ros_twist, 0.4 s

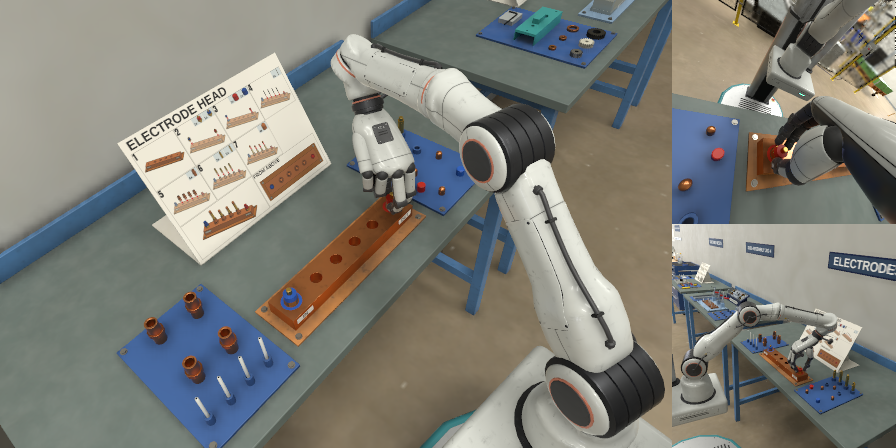R 584 -119 63, 1 1 -100, -93 36 -1, 24, tips 21 44 176, 33 88 178, 9 90 178, -14 61 79, -31 59 72. Base. Camera 46 449 826, 54 -41 -73, -66 -75 -7

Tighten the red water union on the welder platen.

twist: {linear: {x: -0.001, y: 0.006, z: -0.001}, angular: {x: -0.02, y: -0.02, z: 1.99}}
gripper: {position: 0.028}
thumb: {thumb_x: 0.000, thumb_y: 0.000, thumb_z: 0.000}
index: {index_x: 0.000, index_y: 0.002, index_z: 0.003}
middle: {middle_x: 0.000, middle_y: 0.000, middle_z: 0.000}
ring: {ring_x: 0.001, ring_y: -0.006, ring_z: 0.016}
little: {little_x: 0.000, little_y: -0.006, little_z: 0.020}
cmd_vel: {linear: {x: 0.000, y: 0.000}, angular: {z: 0.000}}
